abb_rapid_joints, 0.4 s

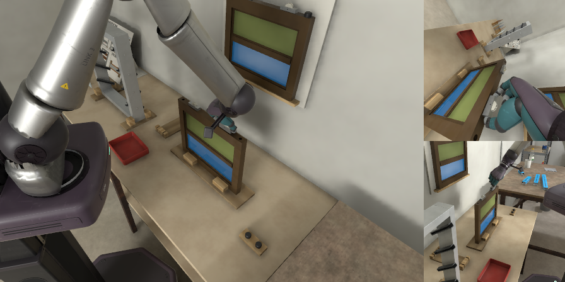R joints -7 39 1 105 -118 -51 10, 493 197 293, 38 23 -90, -53 85 0, 31, tips 14 14 124, 14 74 125, 7 45 62, -10 43 56, -22 42 51. Torso joints 820. Camera 316 -446 845, 15 72 -68, 98 -20 0
MoveAbsJ [-6.7,38.9,1.5,104.6,-118.3,-50.6,9.9], vmax, fine, tool0;
g_MoveTo 30.6;
Set_thumb [14.1,13.7,124.5];
Set_index [14.2,73.8,125.4];
Set_middle [6.6,44.7,62.4];
Set_ring [-10.2,42.9,56.1];
Set_little [-22.0,41.8,50.7];
Set_torso [820.3];

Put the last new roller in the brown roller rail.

MoveAbsJ [-7.1,37.0,1.0,104.7,-119.3,-51.6,11.7], vmax, fine, tool0;
g_MoveTo 15.1;
Set_thumb [15.8,36.7,120.5];
Set_index [17.9,51.3,120.2];
Set_middle [6.6,44.8,62.4];
Set_ring [-10.3,43.2,56.0];
Set_little [-21.6,41.8,50.6];
